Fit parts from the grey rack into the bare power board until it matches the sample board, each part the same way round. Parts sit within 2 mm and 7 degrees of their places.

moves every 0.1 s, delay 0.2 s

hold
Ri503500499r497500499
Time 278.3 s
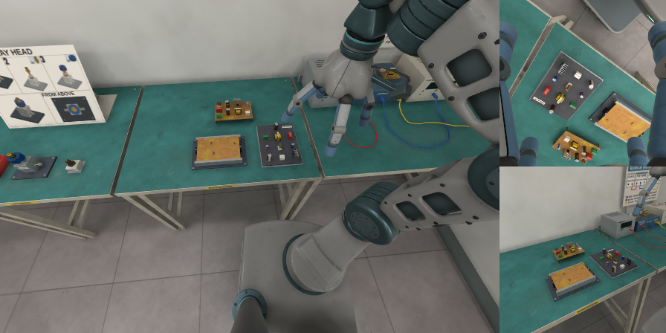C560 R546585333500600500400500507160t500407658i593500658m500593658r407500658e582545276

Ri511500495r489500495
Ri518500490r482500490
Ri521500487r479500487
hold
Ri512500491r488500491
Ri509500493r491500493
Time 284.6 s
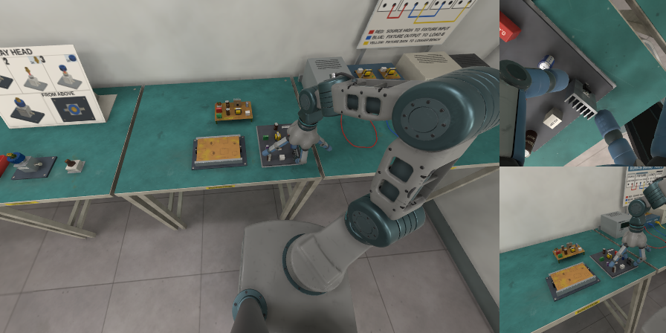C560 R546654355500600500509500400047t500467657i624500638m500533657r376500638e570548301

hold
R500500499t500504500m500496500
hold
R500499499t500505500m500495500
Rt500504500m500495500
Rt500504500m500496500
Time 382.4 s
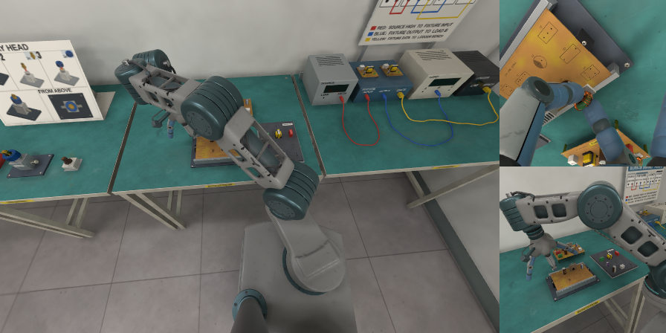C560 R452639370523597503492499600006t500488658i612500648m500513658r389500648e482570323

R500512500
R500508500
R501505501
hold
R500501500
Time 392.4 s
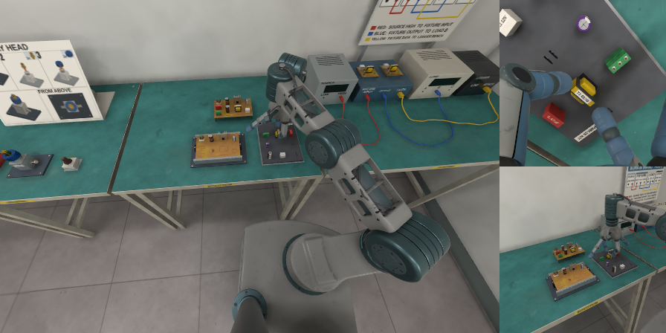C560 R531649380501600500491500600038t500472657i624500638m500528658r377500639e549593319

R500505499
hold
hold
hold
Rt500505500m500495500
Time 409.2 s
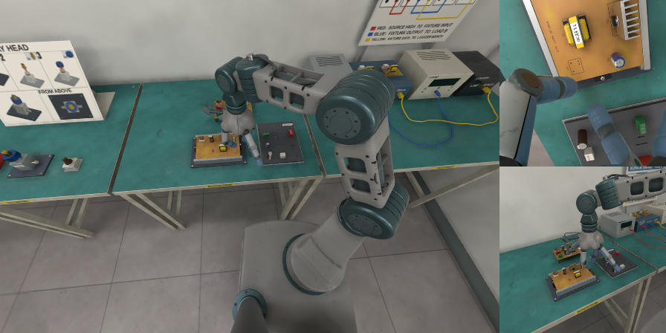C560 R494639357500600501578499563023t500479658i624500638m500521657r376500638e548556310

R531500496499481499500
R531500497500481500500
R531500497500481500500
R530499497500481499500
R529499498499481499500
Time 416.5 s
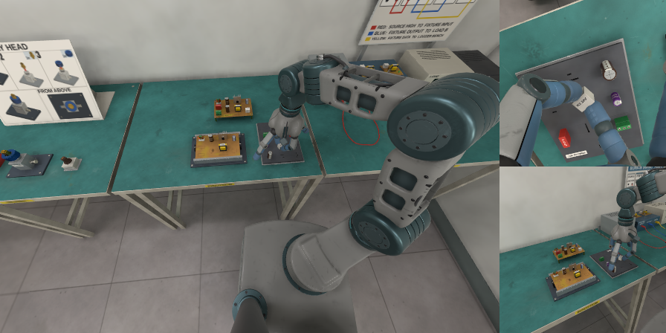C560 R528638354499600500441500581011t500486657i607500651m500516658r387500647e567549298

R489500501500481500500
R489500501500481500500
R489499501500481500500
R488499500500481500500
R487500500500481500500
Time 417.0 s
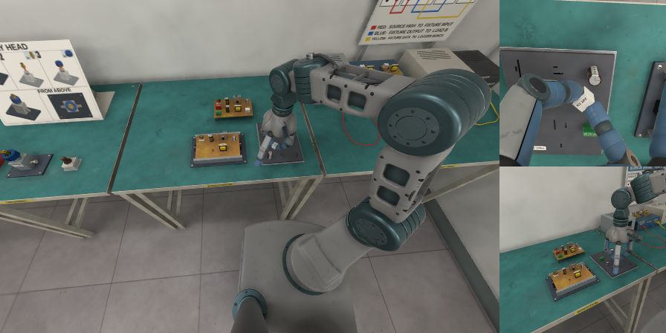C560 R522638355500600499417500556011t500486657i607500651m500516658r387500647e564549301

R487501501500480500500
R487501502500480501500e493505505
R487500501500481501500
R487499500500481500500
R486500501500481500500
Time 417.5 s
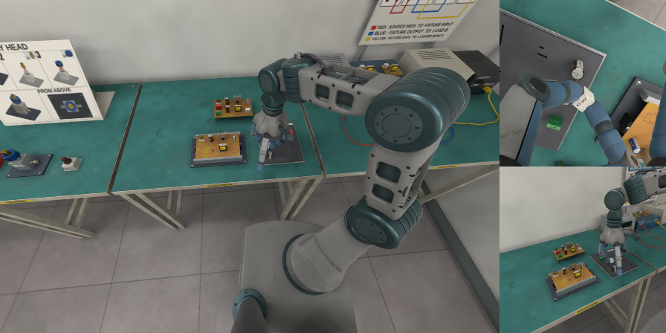C560 R516639355499600499403499523011t500486657i607500651m500516658r387500647e560551304

R487500502500481500500
R487500501500481500500
R486500501500481500500
R486500501500481501500
R487499501500481501500
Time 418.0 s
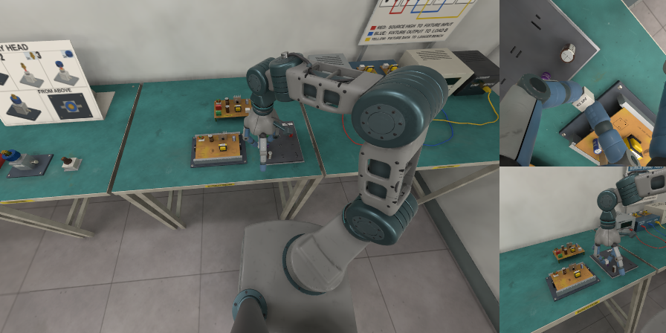C560 R508639356500600499401500487011t500486657i607500651m500516658r387500647e556552307

R487500501500481500500t500504498m500492496r499500499
R486500501500481500500
R486500501500481500500
R487500501500481500500
R487500501500481501500
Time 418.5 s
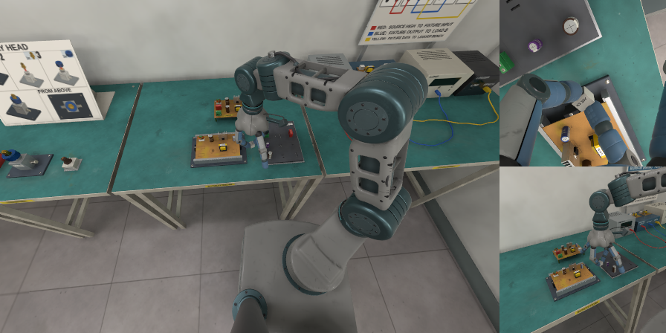C560 R501639356500600498412499453011t500485658i607500651m500516657r386500647e551553310

R487500501500481501500
R488500501500480500500
R488500501500480500500
R489500501500481501500e493506503
R490500500501481501500
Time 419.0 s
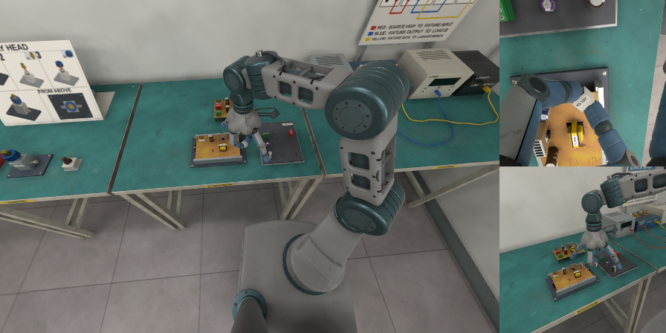C560 R494639357500600498434498425011t500485658i607500651m500516657r386500647e547554312

R490500500501481501500
R490501501500481500500
R491500502500481500500
R493500501500481501500
R493500500500481501500
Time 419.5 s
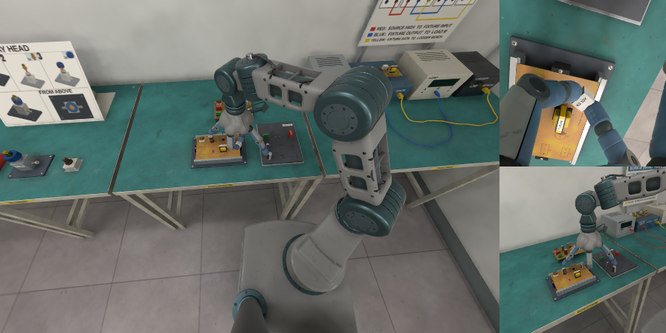C560 R489640357500600498464498407011t500485658i607500651m500516657r386500647e543557314

R494500500500481500500
R495499500500481500500
R496501501500484500500
R497503501500487500500
R498506500500490500500
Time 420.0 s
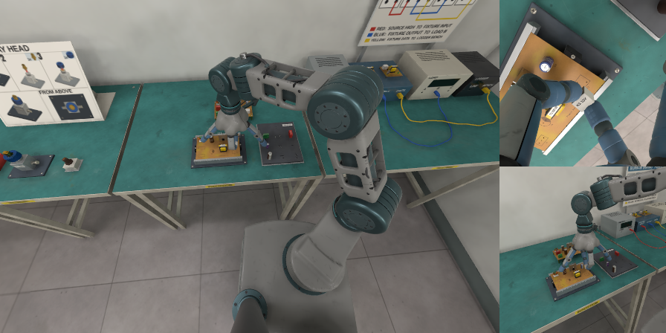C560 R486640357500600498498498400011t500485658i607500651m500516657r386500647e541558315

R499507500500493501500
R499509500
R499509500
R500509499
R501508500
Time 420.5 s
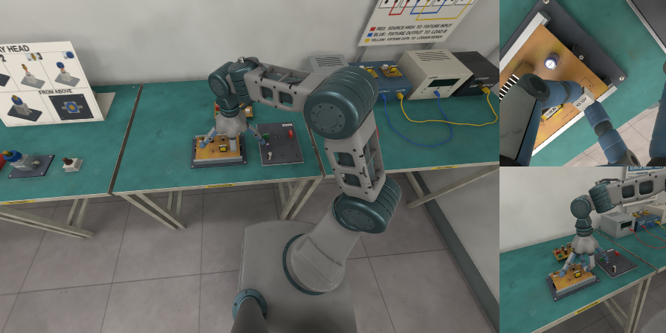C560 R485644357500600498509498400011t500485658i607500651m500516657r386500647e540559316

R501506500
R500504500
R499502499
hold
R500501500
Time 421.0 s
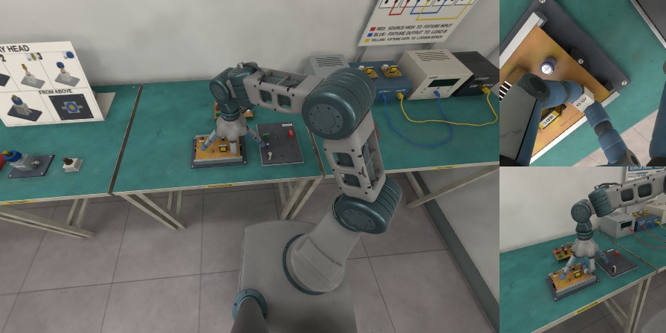C560 R485647357500600498508498400011t500485658i607500651m500516657r386500647e539559316

hold
hold
hold
R500499500501499499500
R500500499502499499500
R500500498502499500500
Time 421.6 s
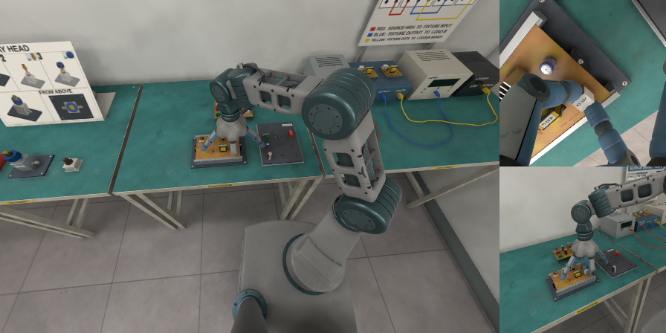C560 R486647357500600498509498400011t500485658i607500651m500516657r386500647e539559316

hold
hold
R500501500
hold
hold
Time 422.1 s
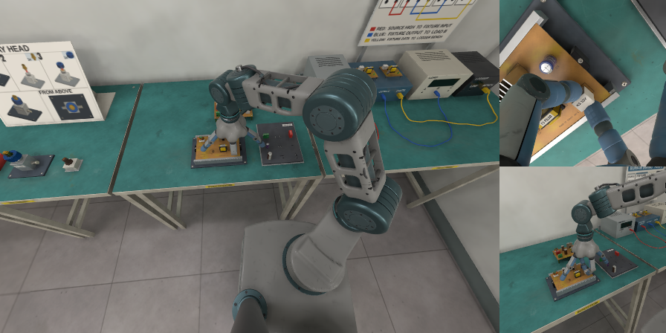C560 R486647357500600500510500400011t500485658i607500651m500516657r386500647e539559315

hold
hold
R500500499500501500500
hold
hold
R500501500
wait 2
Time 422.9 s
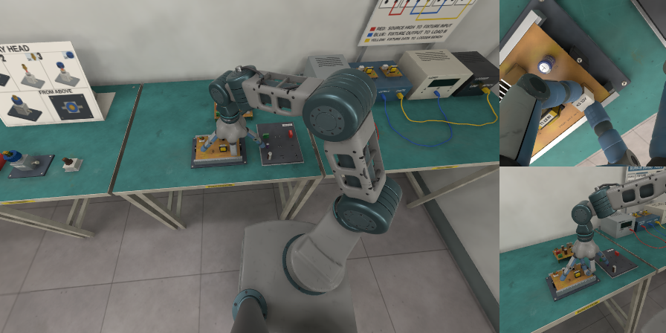C560 R486647357500600500509500400011t500485658i607500651m500516657r386500647e539559315

hold
R500501500
hold
R500501500
hold
R500501500
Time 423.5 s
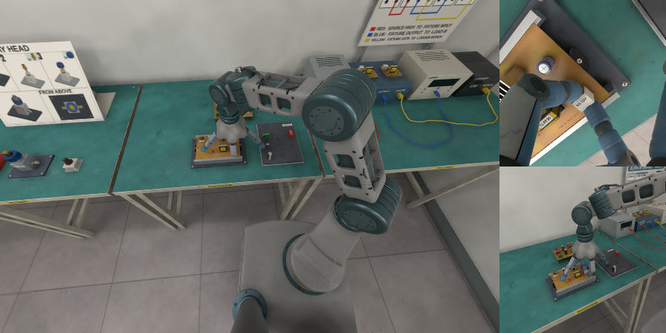C560 R486648357500600500509500400011t500485658i607500651m500516657r386500647e539559315

R500501500
R500501500
R500501500
R500502500
hold
hold
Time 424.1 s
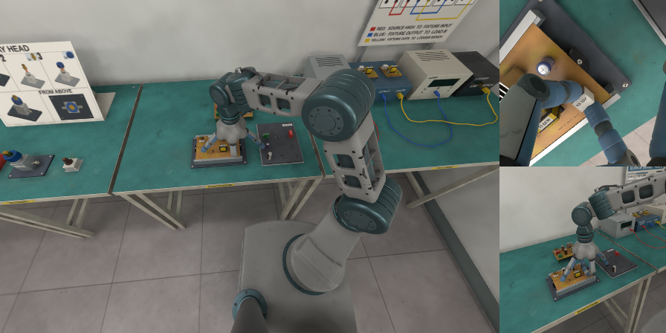C560 R485649357500600500509500400011t500485658i607500651m500516657r386500647e539559315

R501500500t500503499
hold
hold
R500501500
hold
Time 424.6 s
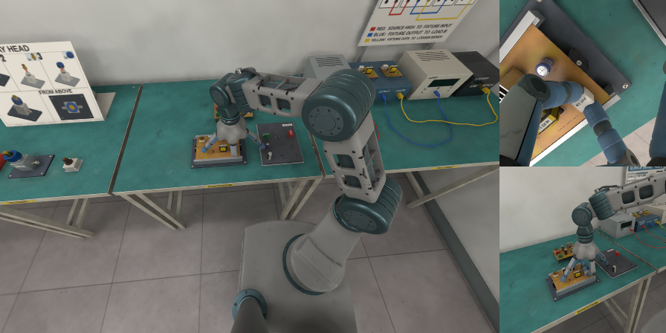C560 R486649357500600500509500400009t500486657i607500651m500514656r386500647e539559315

hold
Rt500502499m500495498
R500500500t500501500m500498500
Rt500499500m500501500
Rt500497500m500503500
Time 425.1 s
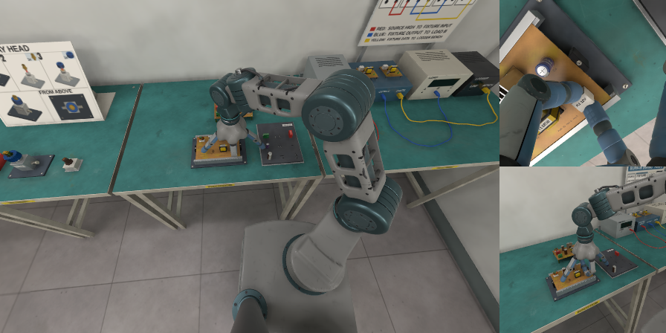C560 R486649357500600500509500400009t500486657i607500651m500514657r386500647e539559315

Rt500496500m500503500
Rt500497500m500503500
Rm500501500
hold
hold
hold
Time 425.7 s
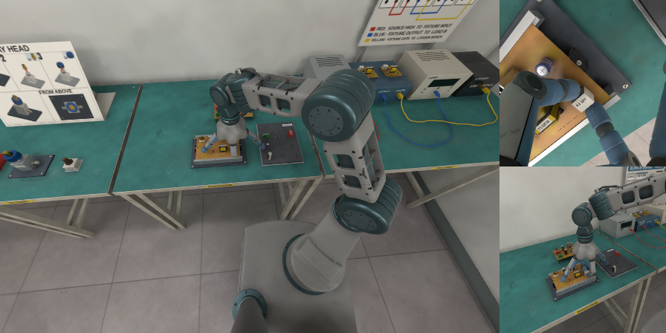C560 R486649357500600500509500400016t500482657i607500651m500518657r386500647e539559315

R500499500
R500496500t500499500
R500493500i505500497r497500498
R500491500t500499500i510500493m500501500r494500495
R500490500i512500491r494500495
R500490500i511500492r494500495
R500491500i508500494r495500495
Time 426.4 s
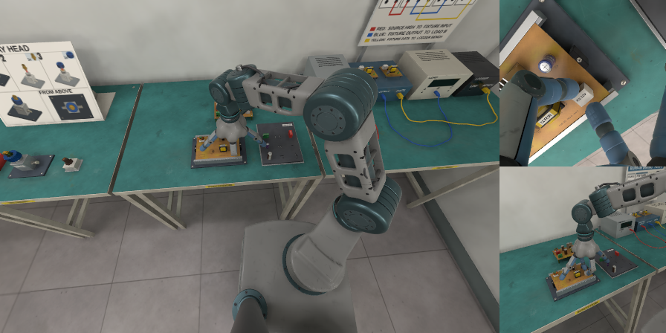C560 R486646357500600500509500400018t500481657i616500645m500518657r381500643e540558315

R500495500499500500500
Ri502500498
hold
hold
R502498501
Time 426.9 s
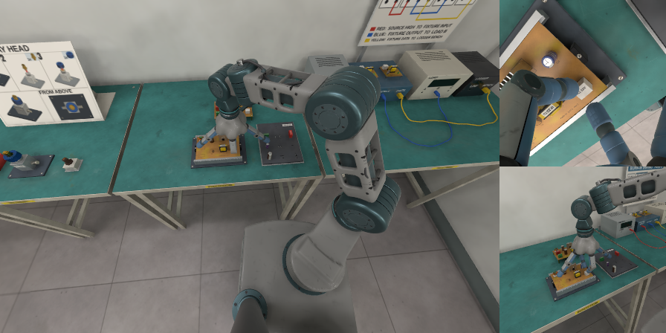C560 R486643357500600499509499400018t500481657i624500639m500518657r377500639e540558315

R504497503t500503498i499500501m500495498r501500501
R506495505t500501500i501500499m500501500r499500499
R508494506t500502499i499500500m500497499r501500500
R511494508t500502499i496500503m500497498r504500503
R514496509500500501500i493500506m500496498r507500506
R516498511i493500505r507500505
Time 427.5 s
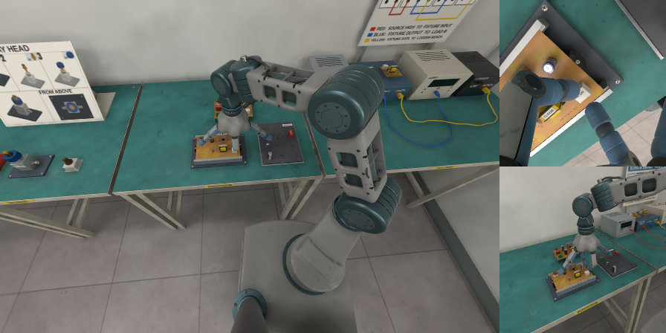C560 R489641359500600499509499400015t500483656i623500639m500517656r377500639e542557315

R518499512t500501500i493500505m500499500r507500505
R519500513i493500505r507500505
R519500513
R520500513i496500503r504500503
R520500514501500500500i495500503m500499500r505500503
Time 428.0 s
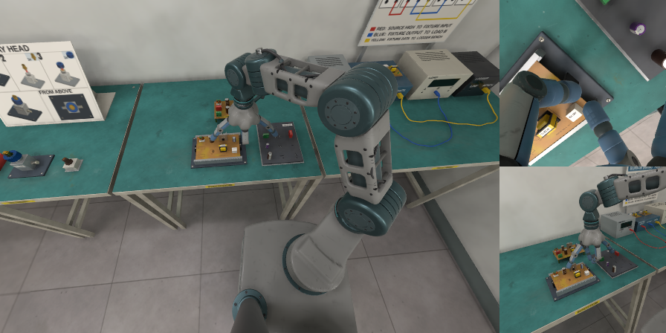C560 R497640365499600499509499400010t500485656i613500647m500514655r387500647e547557316

R520500514t500496502i513500490m500505503r487500490
R519501514t500499500i512500491m500500501r488500491
R519501513t500502499i505500497m500498499r495500497
R518502512t500500501i506500495m500502501r494500495
R516503511r496500496
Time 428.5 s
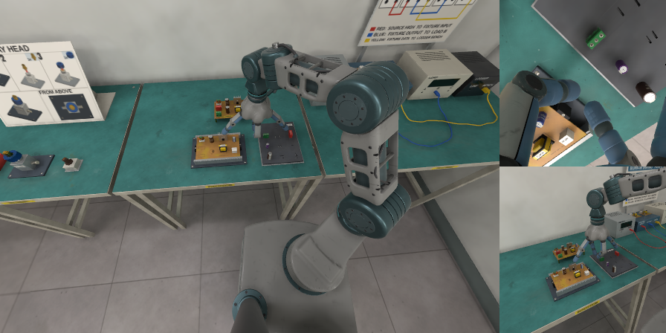C560 R508640372499600500509500400013t500483656i620500642m500515656r380500642e552557318

R514505510500500501500i504500496
R512506509
R511506507
R507506505
R504507503
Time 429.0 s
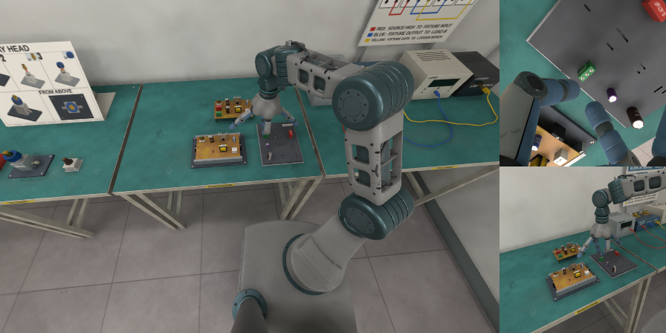C560 R516643378498600499509500400015t500483658i624500638m500517657r376500638e554558320

R502507501
R501505500
R500503500
R500503500
hold
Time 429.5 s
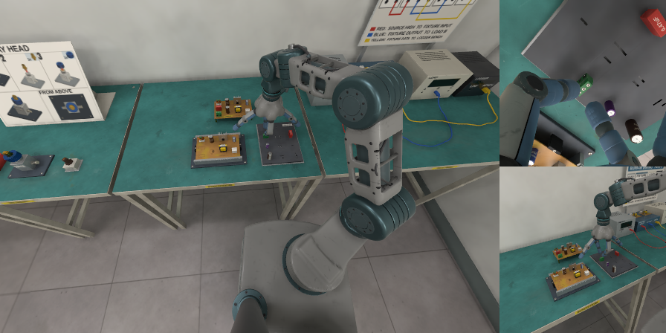C560 R517646379498600500509500400015t500483658i624500638m500517657r376500638e555559321

hold
hold
R499501500
R499503500
R500505500
R500507500e500505500
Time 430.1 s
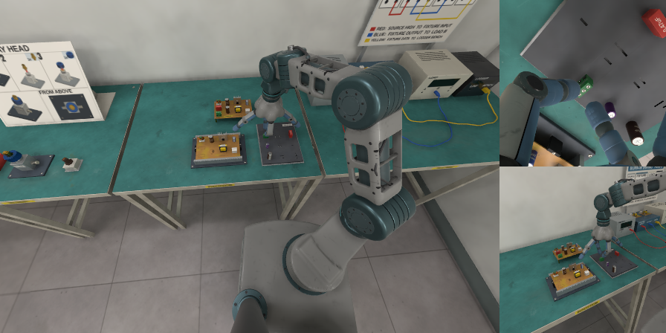C560 R517647379498600500509500400015t500483658i624500638m500517657r376500638e554559321

R500508500
R500507500
R501506500
R501507500
R500506500
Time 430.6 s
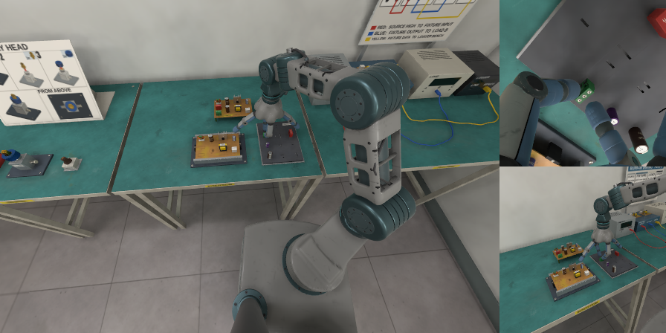C560 R517649379498600500509500400015t500483658i624500638m500517657r376500638e554559321

R500504500
hold
hold
R500500500
hold
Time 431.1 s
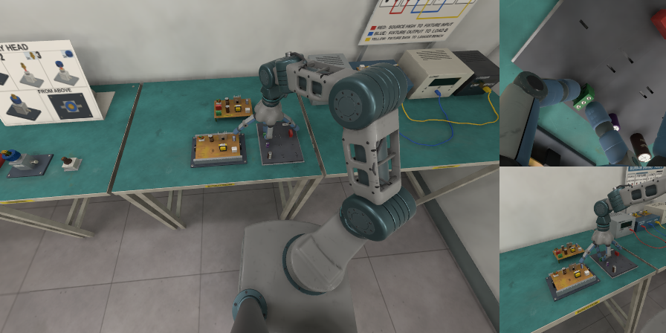C560 R517652379498600500509500400015t500483658i624500638m500517657r376500638e554560322

hold
Rt500505500m500495500
hold
Rt500506500m500495500
Rt500506500m500495500
Rt500502499i499500501m500497499r500500501
Ri498500502r501500501
Ri497500503r503500503
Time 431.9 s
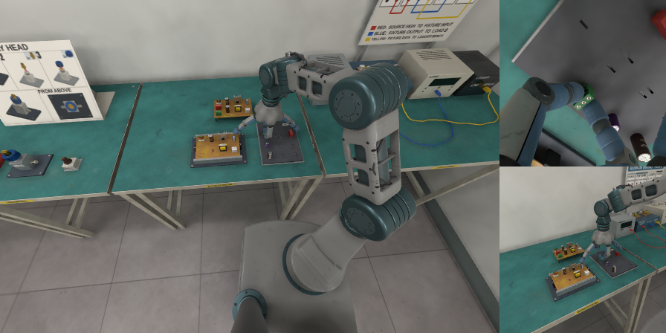C560 R517651379498600500509500400006t500489659i624500638m500513659r376500638e554560322

Ri496500503r505500504
hold
Ri497500502m500498498r503500503
hold
hold
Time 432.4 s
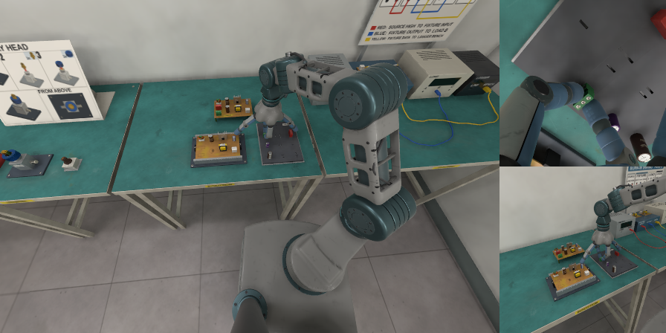C560 R517652379498600500509500400006t500488658i619500642m500513658r381500642e554560322

hold
Rt500501499r498500498
R500499500
R500498499
R500496500
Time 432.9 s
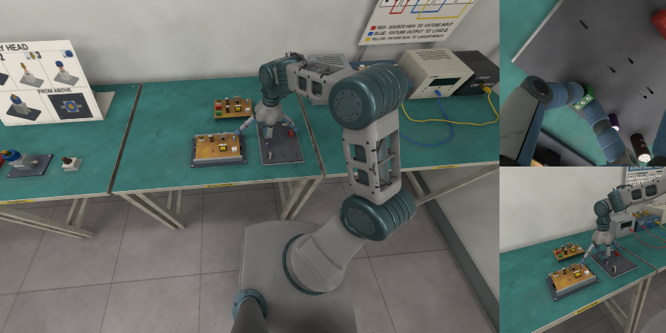C560 R517651379498600500509500400007t500488657i618500642m500513657r380500642e554560322

R500495500
R500495500
hold
hold
hold
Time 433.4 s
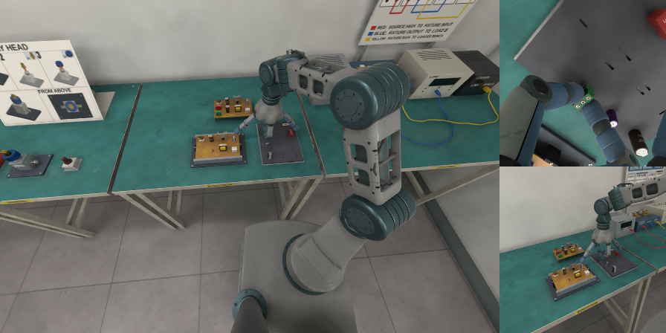C560 R517649379498600500509500400005t500488657i618500642m500512657r379500641e554559321

R500496500t500502499i499500501m500497499r501500501
R500491500r502500501
R500485500i498500502r502500502
R500481500i497500503r503500502
R499478500500502500500i496500503r505500504
R499479499500505500500i495500503r504500503
